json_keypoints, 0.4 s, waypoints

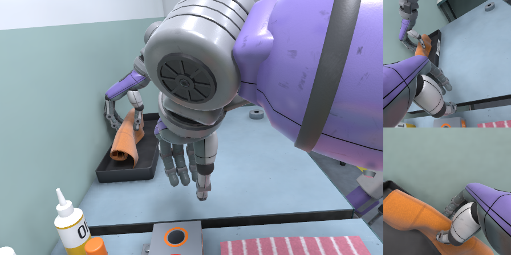R 706 -37 860, 8 1 -100, 99 9 8, 25, tips 16 24 125, 21 64 126, 4 63 126, -13 61 121. L 529 235 878, 0 0 -100, -34 94 0, 24, tips 15 -28 125, 21 -66 125, 4 -66 125, -13 -67 122. Base. Camera 512 525 1096, 5 -91 -41, -100 -1 -9
{"right": {"points": [695.9, -38.1, 980.0, 683.9, -39.2, 858.5, 728.1, -35.3, 862.3], "thumb": [15.9, 23.7, 125.3], "index": [21.4, 63.6, 125.7], "middle": [4.2, 62.9, 125.8], "ring": [-12.9, 60.7, 121.4]}, "left": {"points": [529.1, 235.0, 998.5, 521.7, 255.6, 878.5, 536.7, 214.6, 878.5], "thumb": [15.1, -27.5, 124.6], "index": [21.2, -66.1, 125.2], "middle": [4.0, -66.2, 124.9], "ring": [-12.7, -66.5, 121.6]}, "base": [0.0, 0.0, 0.000]}

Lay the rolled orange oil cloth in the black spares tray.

{"right": {"points": [689.6, -38.3, 974.5, 681.3, -39.2, 853.9, 710.4, -36.5, 855.4], "thumb": [16.1, 43.0, 120.3], "index": [20.8, 54.1, 122.8], "middle": [4.7, 57.2, 123.7], "ring": [-12.4, 59.9, 121.5]}, "left": {"points": [529.3, 235.2, 998.4, 521.7, 255.5, 878.4, 536.8, 214.6, 878.4], "thumb": [15.2, -27.6, 124.6], "middle": [4.3, -66.7, 125.3], "ring": [-12.7, -65.9, 121.9]}, "base": [0.1, 0.0, 0.000]}
